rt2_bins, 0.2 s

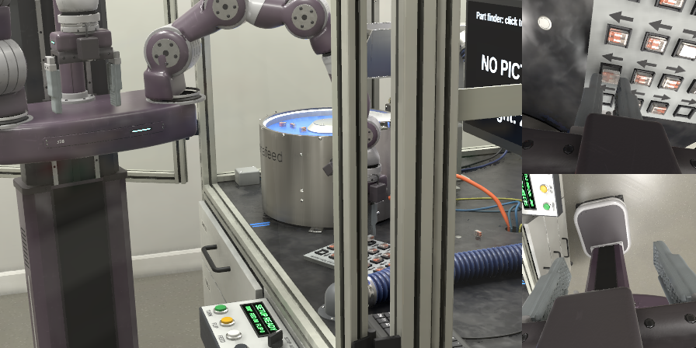R 337 -93 402, 0 0 -100, 0 -100 0, 94. L 315 509 38, 0 0 -100, 25 -97 0, 17. Base. Camera 1789 -535 673, -85 46 -27, 48 88 -4

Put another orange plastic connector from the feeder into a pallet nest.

0 128 128 128 128 128 128 0 128 128 125 128 128 128 217 128 128 128
